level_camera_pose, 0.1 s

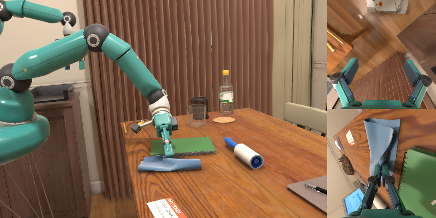R -5 318 842, 12 62 -77, 1 78 63, 2. L -436 75 1418, 0 100 0, -83 0 56, 96. Camera 1094, -1 21 98, 100 7 0
R499580460512562423501578563002 L391519604500600500417500556096

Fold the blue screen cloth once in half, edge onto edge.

R499580461512564424501577564002
